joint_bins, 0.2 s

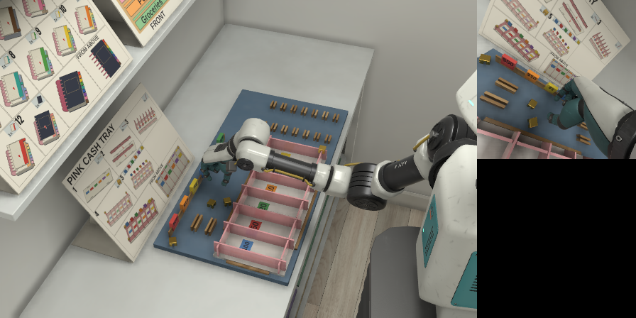R joints 20 23 82 14 -66 12, 551 -414 92, 2 -1 -100, 97 -24 2, 17, tips 15 24 125, 15 70 126, 7 43 74, -10 40 66, -21 39 60. Torso joints 457. Base. Camera 281 669 1261, 13 -70 -70, -99 -16 -2

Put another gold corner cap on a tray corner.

128 128 128 128 128 128 46 128 128 128 128 128 128 128 128 128 128 128 128 128 128 128 128 144 149 122
